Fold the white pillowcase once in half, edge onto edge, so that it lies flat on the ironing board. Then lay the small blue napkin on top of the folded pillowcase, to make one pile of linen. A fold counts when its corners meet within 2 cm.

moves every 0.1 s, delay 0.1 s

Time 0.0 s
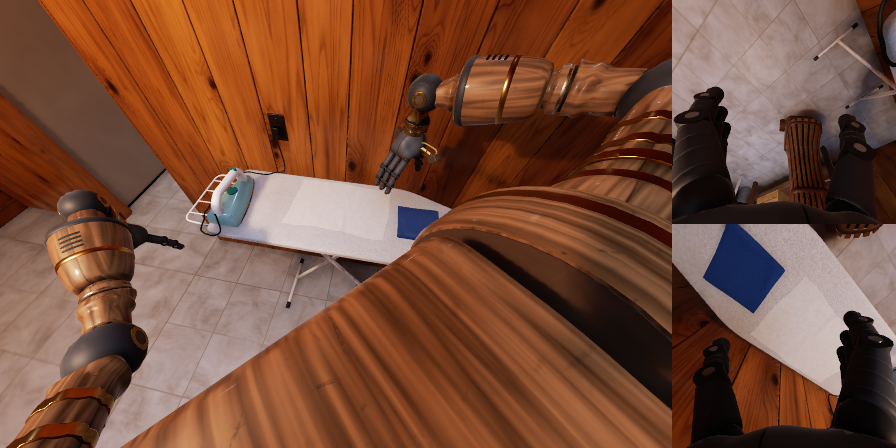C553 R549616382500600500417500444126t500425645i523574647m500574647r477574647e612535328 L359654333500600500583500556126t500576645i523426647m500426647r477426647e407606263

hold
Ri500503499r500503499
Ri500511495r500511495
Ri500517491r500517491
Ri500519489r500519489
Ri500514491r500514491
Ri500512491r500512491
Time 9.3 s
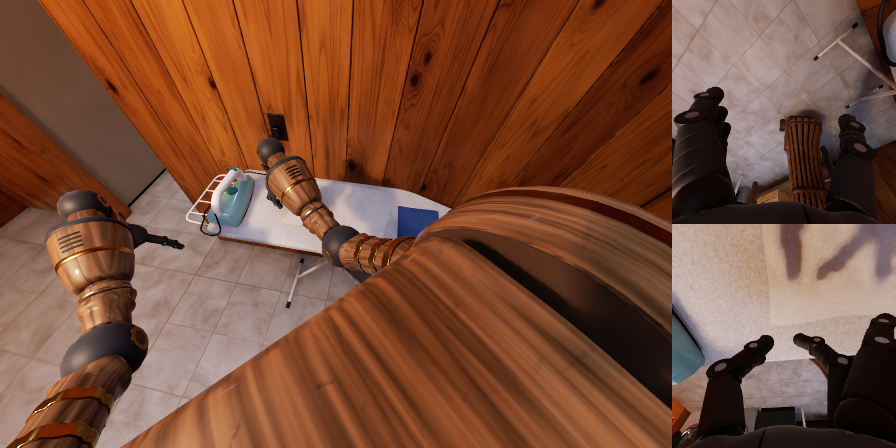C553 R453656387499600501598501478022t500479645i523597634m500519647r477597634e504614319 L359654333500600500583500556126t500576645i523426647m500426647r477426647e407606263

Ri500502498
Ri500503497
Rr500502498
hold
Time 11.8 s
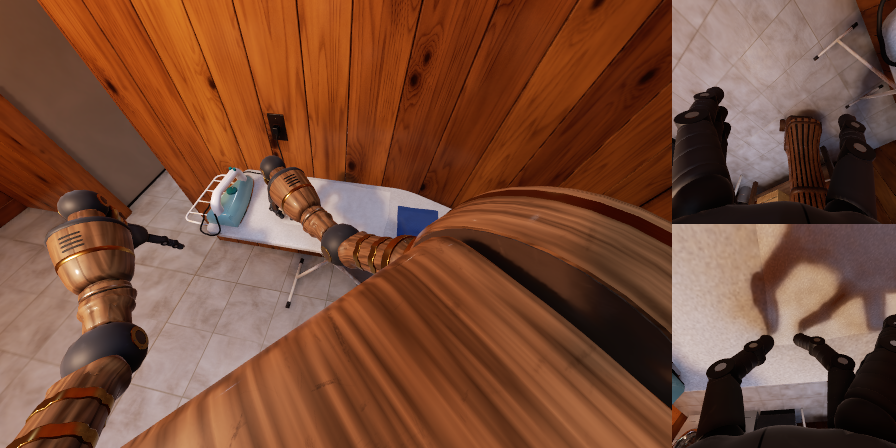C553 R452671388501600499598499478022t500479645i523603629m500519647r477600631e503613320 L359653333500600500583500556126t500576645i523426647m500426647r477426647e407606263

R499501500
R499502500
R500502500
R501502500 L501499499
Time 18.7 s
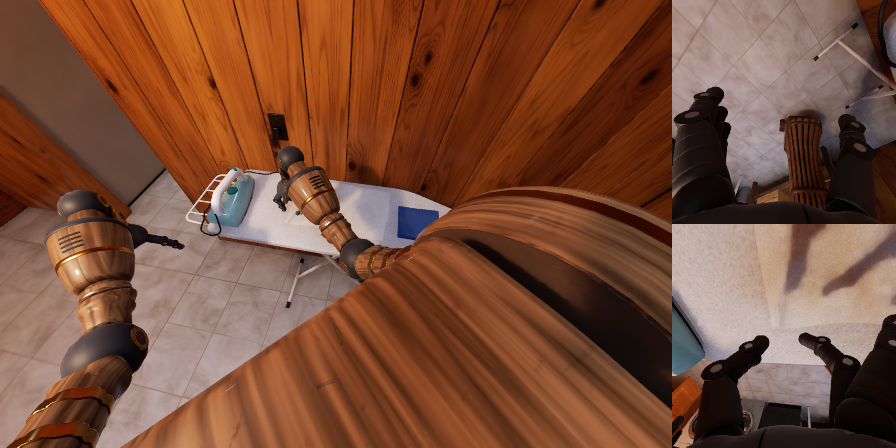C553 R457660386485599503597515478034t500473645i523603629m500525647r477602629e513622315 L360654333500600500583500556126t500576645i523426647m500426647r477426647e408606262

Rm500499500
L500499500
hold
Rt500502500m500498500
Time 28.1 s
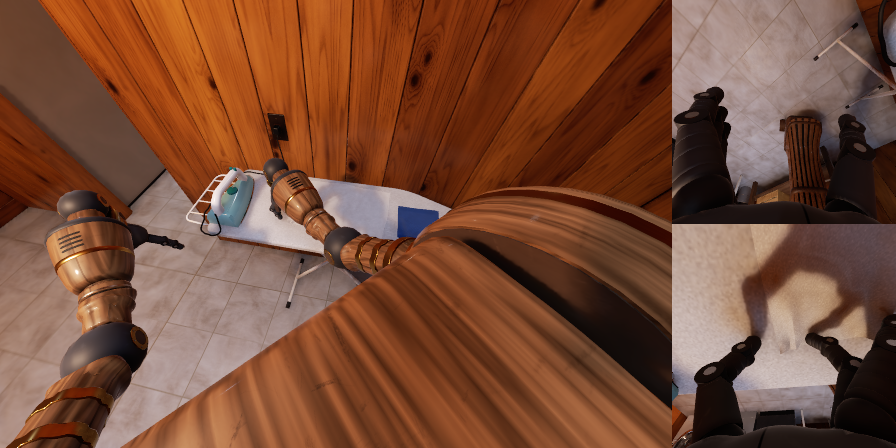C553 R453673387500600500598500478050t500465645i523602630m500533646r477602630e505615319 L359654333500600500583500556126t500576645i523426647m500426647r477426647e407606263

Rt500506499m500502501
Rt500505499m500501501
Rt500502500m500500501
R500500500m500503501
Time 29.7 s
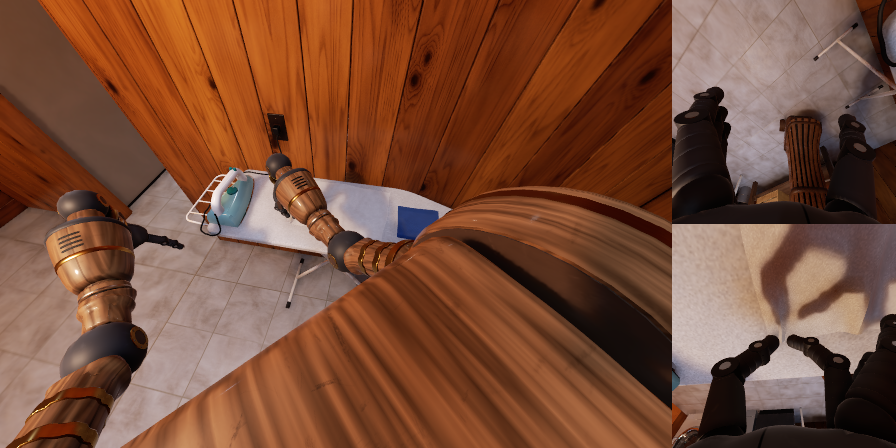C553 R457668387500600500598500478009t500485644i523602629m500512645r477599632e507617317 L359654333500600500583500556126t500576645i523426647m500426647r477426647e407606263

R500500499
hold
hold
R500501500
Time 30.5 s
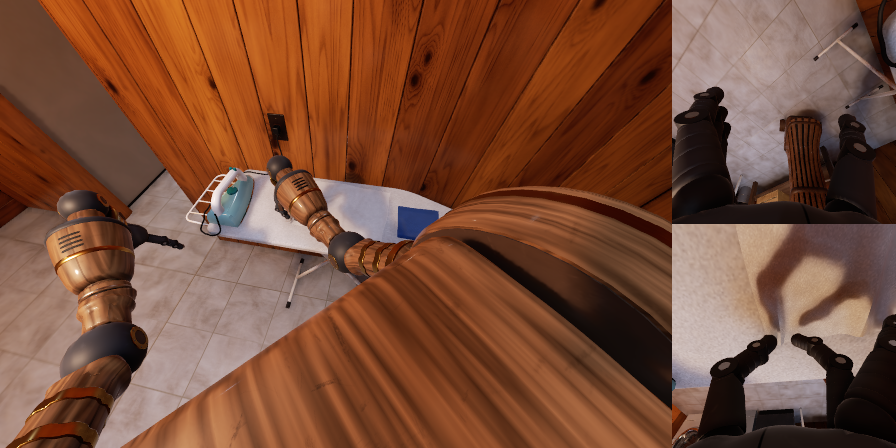C553 R457671386500600500598500478015t500483645i523603629m500516646r477603629e507618317 L359654333500600500583500556126t500576645i523426647m500426647r477426647e407606263

R501506499
R501504499
R501503499
R501503499
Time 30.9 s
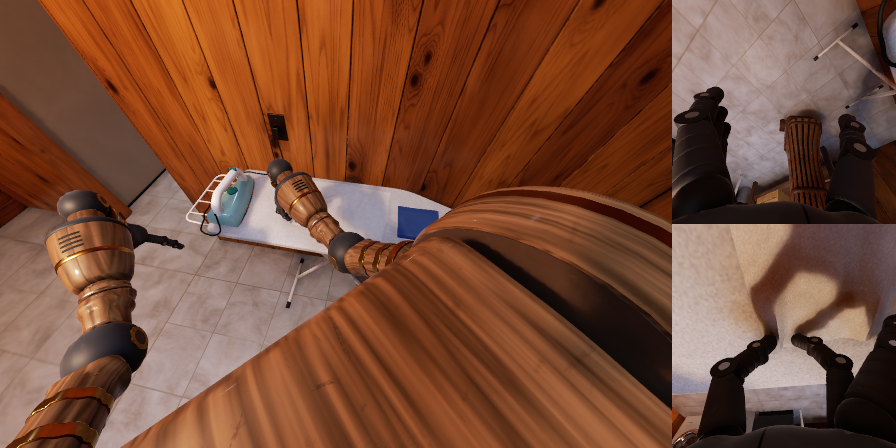C553 R457673386501600500598499478015t500483645i523603629m500516646r477603629e507618317 L359654333500600500583500556126t500576645i523426647m500426647r477426647e407606263

hold
hold
Rt500493500m500506500
R503503499t500488500m500510500
R504502499t500486500
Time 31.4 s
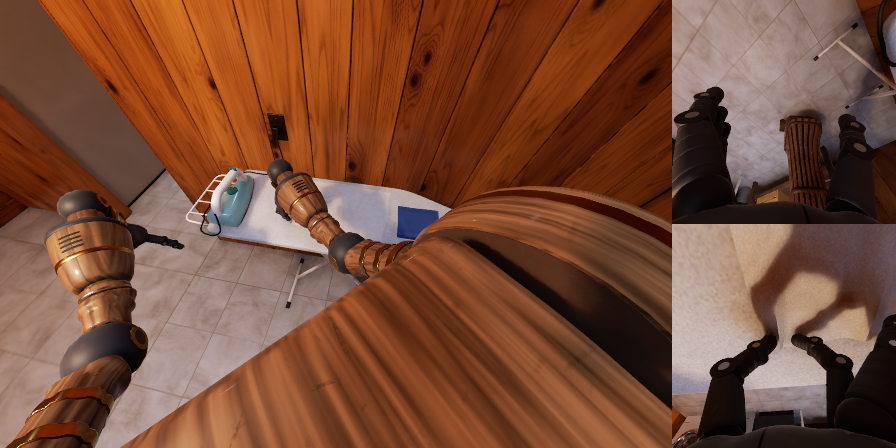C553 R457673386500600500598500478016t500482644i523603629m500517646r477603629e507618317 L359654333500600500583500556126t500576645i523426647m500426647r477426647e407606263

R504502498t500485501m500508501
R504502498t500488501m500506501
R505502499t500491501m500505501
R504503500t500496501m500501501 L500500501
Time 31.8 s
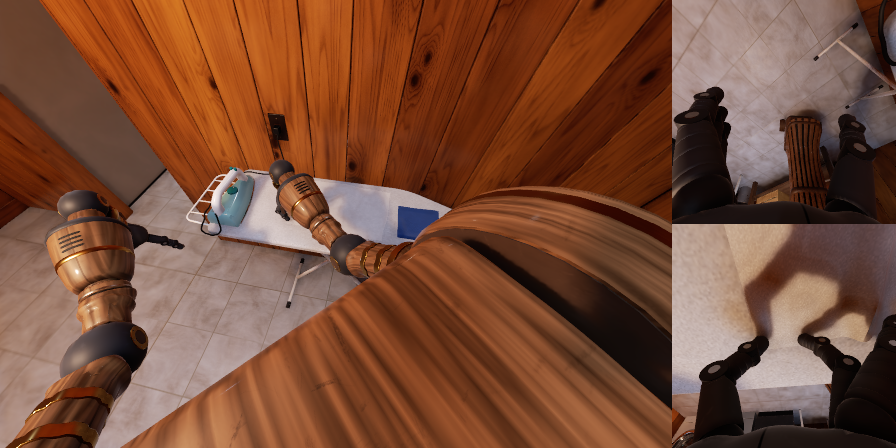C553 R459673386501600500597499478034t500472644i523603629m500524646r477603629e508619316 L359653334500600500583500556126t500576645i523426647m500426647r477426647e407606263

R503503500t500505500i500497502m500492499r500498502
Rt500513498i500494505m500483495r500495504
Rt500520495i500494505m500475490r500494505
Rt500516496i500494505m500482493r500494505
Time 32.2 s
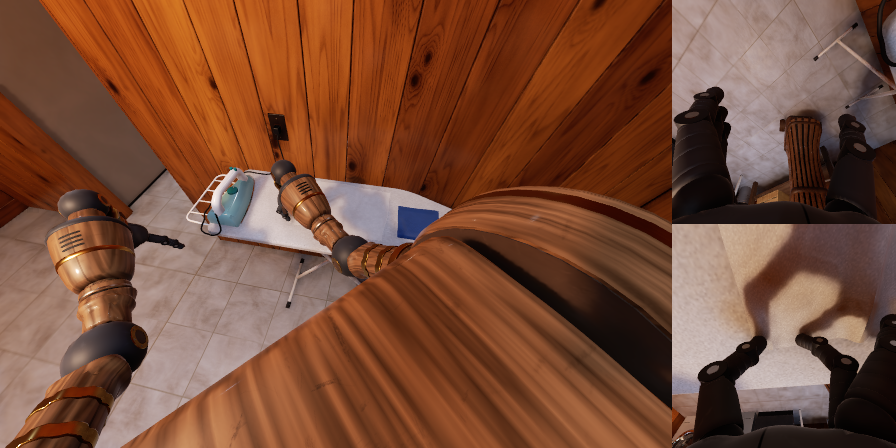C553 R460673386500600500598500478028t500472644i523600631m500518645r477601630e509620316 L360653334500600500583500556126t500576645i523426647m500426647r477426647e407606263

Rt500495502i500504496m500516505r500504497 L500500499
Rt500487504i500506495
R500500499t500483505
Rt500485504
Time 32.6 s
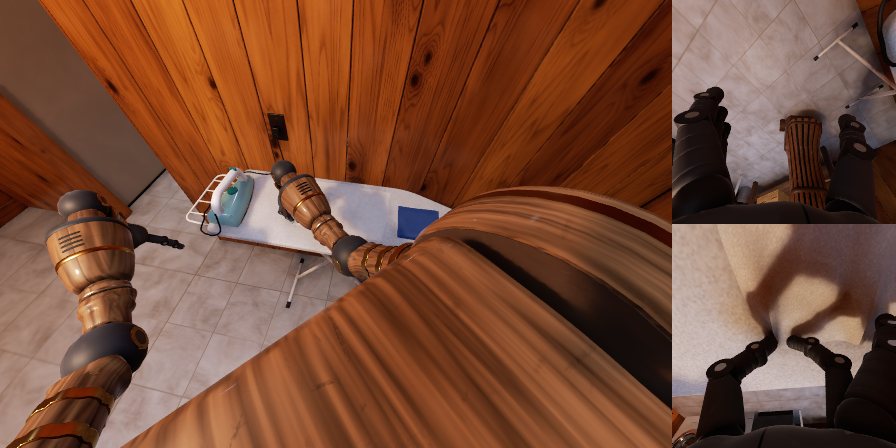C553 R460674385501600500598499478016t500481642i523600631m500516644r477601631e509620316 L359654333500600500583500556126t500576645i523426647m500426647r477426647e407606263

Rt500488503m500507501
Rt500489502m500506501
Rt500490502m500505501
Rm500504501
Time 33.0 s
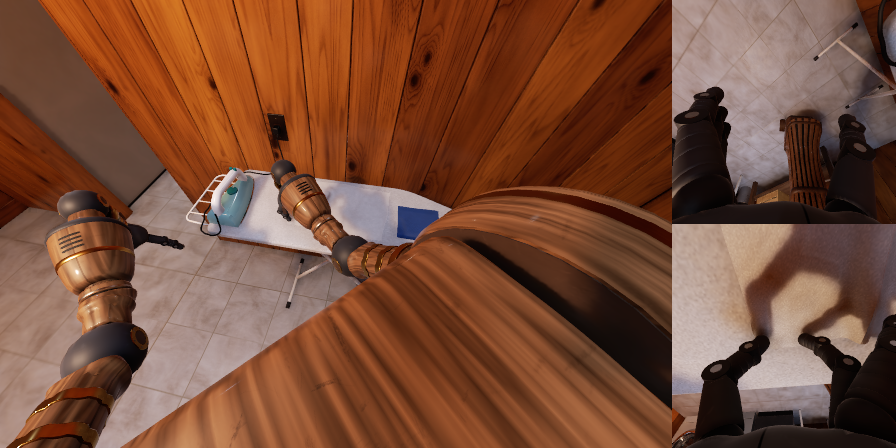C553 R460673386501600500598499478034t500473645i523603629m500525646r477602629e509620316 L359654333500600500583500556126t500576645i523426647m500426647r477426647e407606263

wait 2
Rt500503500m500496500
Rt500505500
R499503500m500495500
Rt500505500m500495500
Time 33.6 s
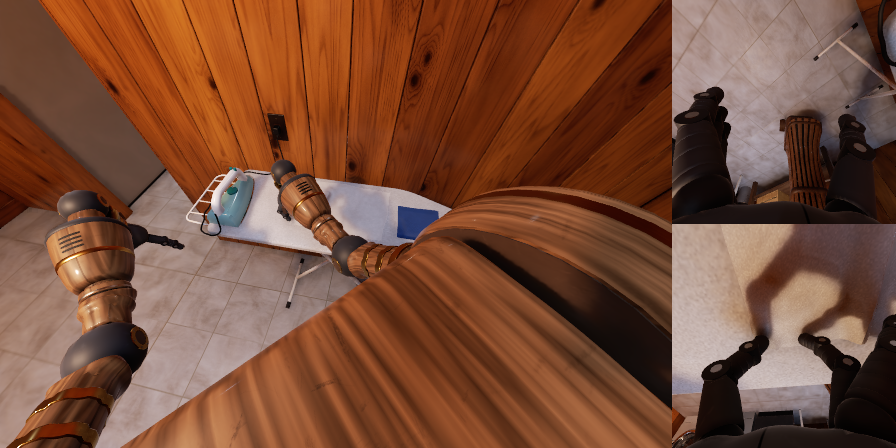C553 R460673386500600500598500478032t500474645i523603629m500524647r477602629e509620316 L359654333500600500583500556126t500576645i523426647m500426647r477426647e407606263

Rt500506500m500495500
Rm500495500
Rt500506500m500495500
R501503499500500499500t500506500m500495500
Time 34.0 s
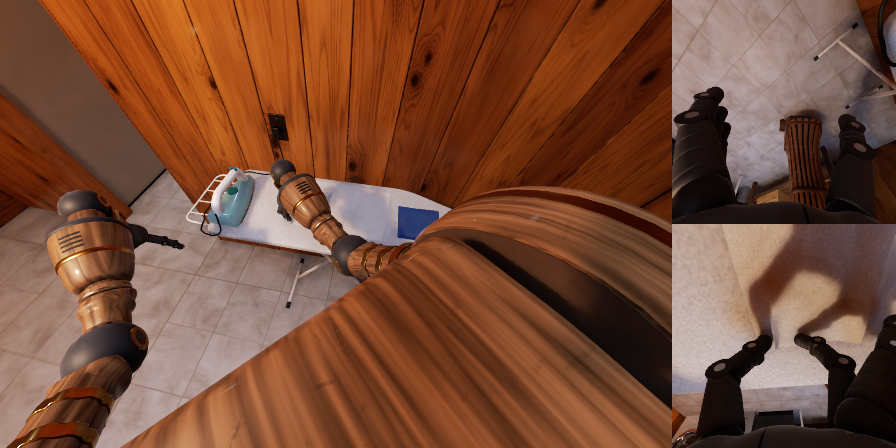C553 R460673386500600500598500478024t500477645i523603629m500519647r477602629e509620316 L360654333500600500583500556126t500576645i523426647m500426647r477426647e407606263

Rt500506500m500495500 L500499500
R502503499t500506499m500495500
R502504499t500506499m500495500 L499500500
Rt500506500m500495500
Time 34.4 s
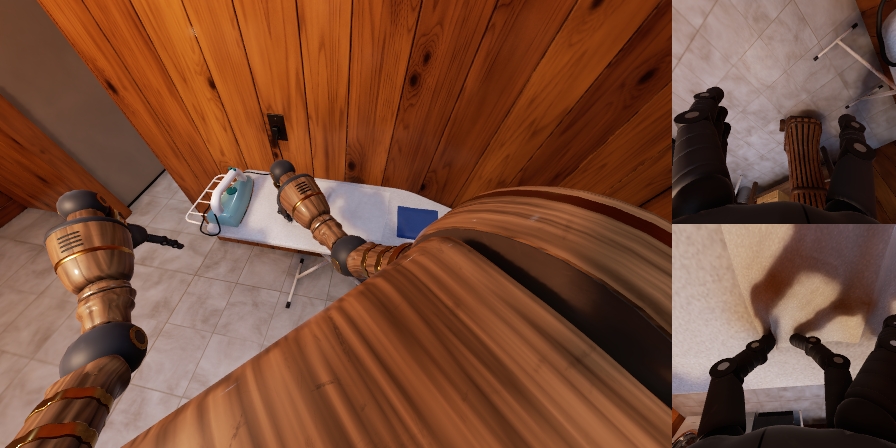C553 R459673386500600500598500478014t500481645i523603629m500514647r477602629e509620316 L359653333500600500583500556126t500576645i523426647m500426647r477426647e407606263

R501503499m500495500
Rt500505500m500495500
Rt500506500m500494500 L500500500
Rt500506500m500494500 L501500501
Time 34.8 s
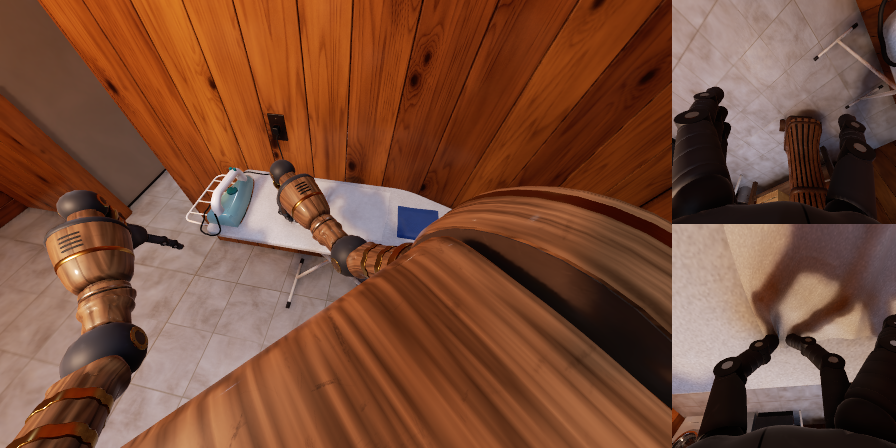C553 R459673386500600500598500478006t500485645i523603629m500509647r477602629e509620316 L359654333500600500583500556126t500576645i523426647m500426647r477426647e407606263

Rt500506500m500494500
Rt500507499m500493499
Rt500507499m500498499 L500500500
R501503500t500507497i500499501m500491496
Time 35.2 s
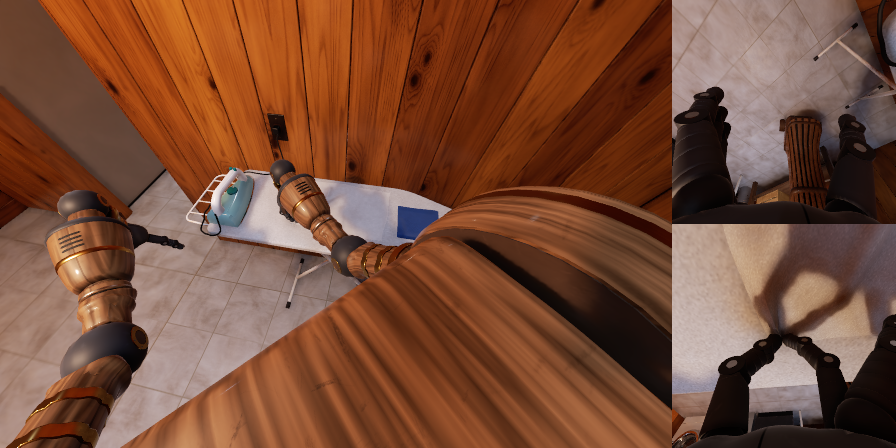C553 R459673386501600500598499478000t500490646i523603629m500505648r477602629e509620316 L359653333500600500583500556126t500576645i523426647m500426647r477426647e407606263

Rt500515492i500495504m500477487r500497502
Rt500523487i500494505m500465477r500494505
Rt500524485i500494505m500462473r500494505
R500503500i500494505m500463473r500494505
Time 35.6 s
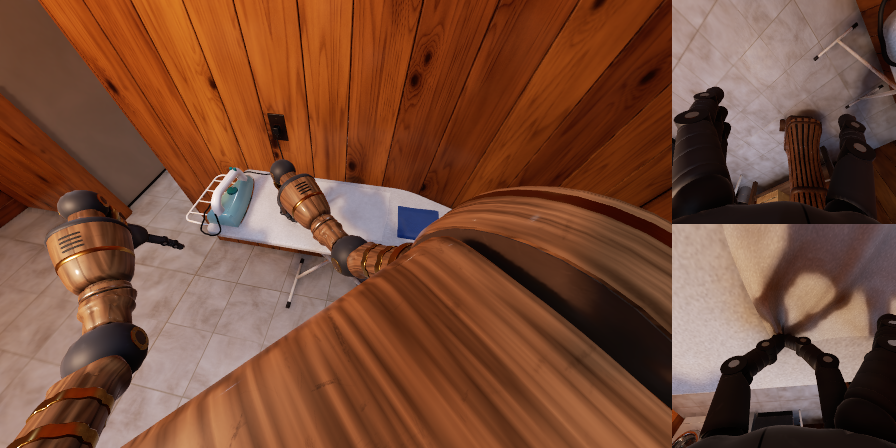C553 R460673386501600500598499478000t500493644i523598632m500504647r477599632e509620316 L359654333500600500583500556126t500576645i523426647m500426647r477426647e407606263

Ri500494505r500494505
Ri500493505r500493505
R499502500i500493504r500493505
Ri500494504
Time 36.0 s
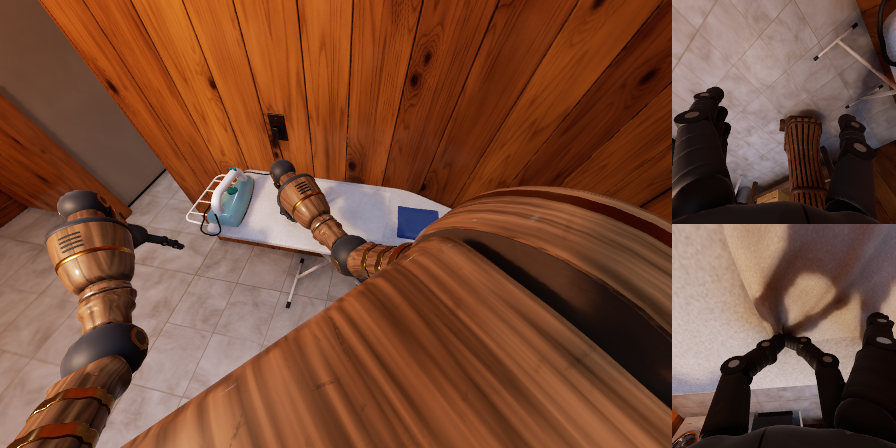C553 R460673386501600500598499478000t500493644i523591638m500504647r477592638e509620316 L359654333500600500583500556126t500576645i523426647m500426647r477426647e407606263

R499503500i500493504r500495503
Ri500493504
Ri500495503
R499502500i500496502r500497501
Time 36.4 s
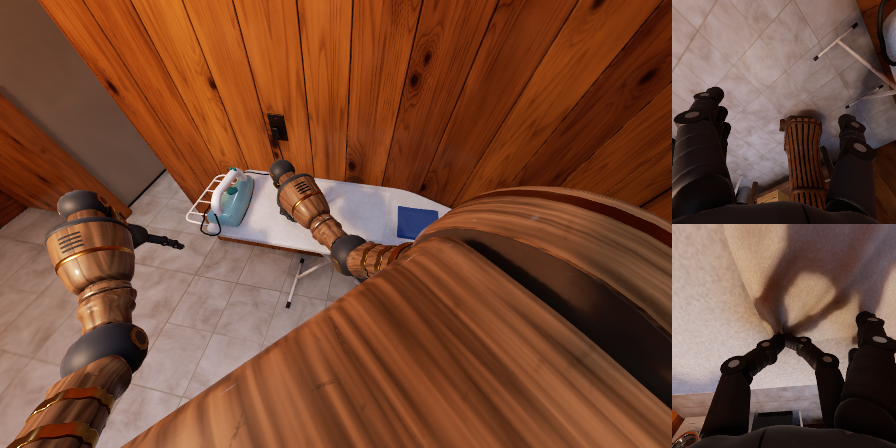C553 R459673386501600500598499478000t500494644i523583643m500504647r477586642e508619316 L359653333500600500583500556126t500576645i523426647m500426647r477426647e407606263

Ri500497501r500497501
Ri500498501r500497502
Ri500498501r500495502
R499502500i500498501r500496502
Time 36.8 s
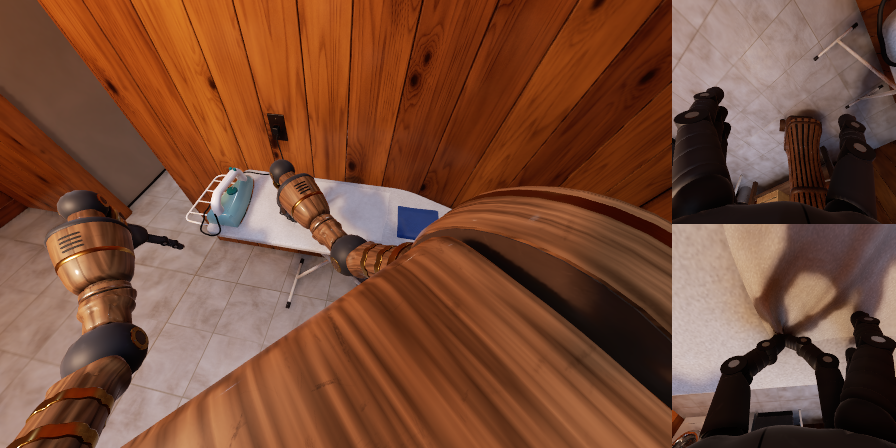C553 R459673386501600500598499478000t500494644i523580644m500504647r477583643e508619316 L359654333500600500583500556126t500576645i523426647m500426647r477426647e407606263

Rr500498501 L500500500
Ri500499500r500498501
R499503499i500499500 L500500501
R500502500r500499500 L500500502
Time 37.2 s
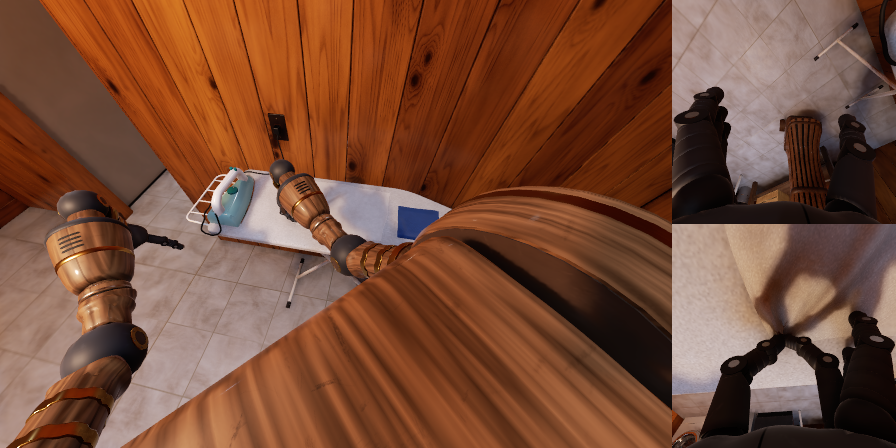C553 R459673386501600500598499478000t500494644i523578645m500504647r477579645e508619316 L359654333500600500583500556126t500576645i523426647m500426647r477426647e407606263

Rr500499500
hold
Rt500519488i500502499m500467477r500502499
Rt500502496i500512494m500489491r500512494
R499502500t500483501i500517490m500515499r500519489
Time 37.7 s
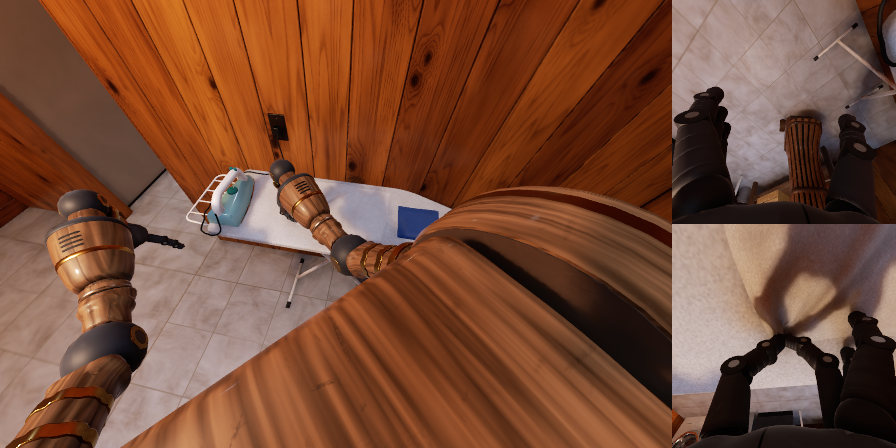C553 R459673386501600500597499478000t500494644i523578645m500504647r477578645e509619316 L359654334500600500583500556126t500576645i523426647m500426647r477426647e407606263

R499502500t500479501i500521487m500526500r500518488
Rt500475502m500530502r500515489
Rt500474501i500510492m500519501
Rt500478500m500512500
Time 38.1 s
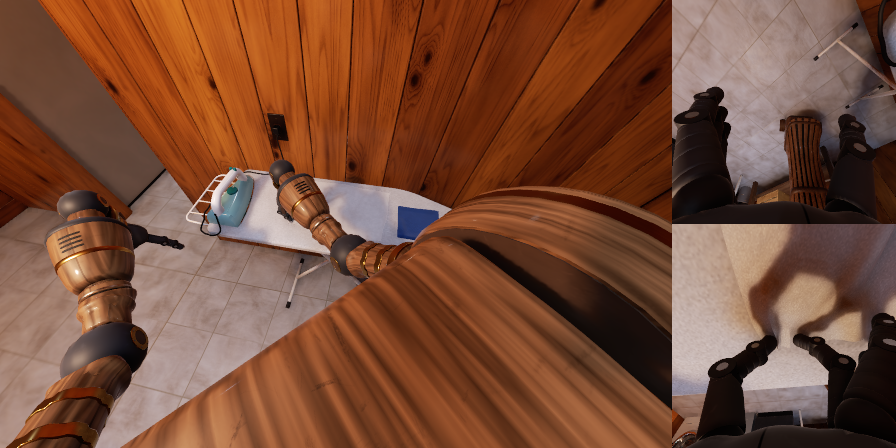C553 R459673386501600500598499478025t500480644i523598633m500523646r477597633e508619316 L359654333500600500583500556126t500576645i523426647m500426647r477426647e407606263

Rt500483500
Rt500488500
R498501500t500503500i500499501m500493499
R496501500t500517498i500495504m500478495r500497503
